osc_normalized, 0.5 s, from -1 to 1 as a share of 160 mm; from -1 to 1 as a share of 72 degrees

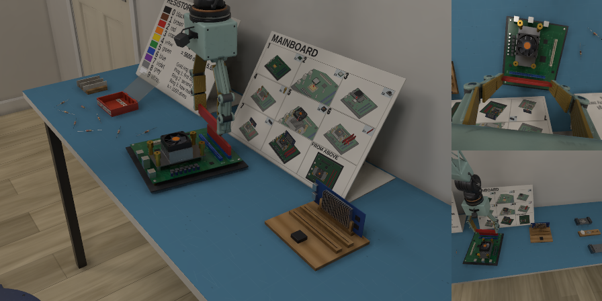R 676 -279 117, 0 0 -100, 21 98 0, 131. Camera 75 -1125 632, 52 68 -51, 79 -61 0

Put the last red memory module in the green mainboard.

[-0.004, -0.001, -0.226, 0.000, 0.000, 0.000, -0.39]
